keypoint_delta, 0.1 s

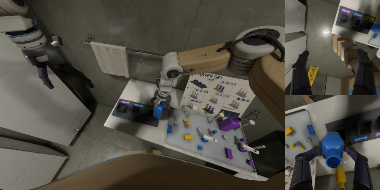R 104 514 296, -1 100 -1, -84 0 55, 45, tips 0 -30 146, 0 31 146. L -268 258 242, 0 100 0, 100 0 3, 126, tips 0 75 146, 0 -74 147. Base. Camera 684, 0 79 61, 100 0 0

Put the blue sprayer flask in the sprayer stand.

R499500500489500508514500492t500518495i500473492 L500500500 B514508564
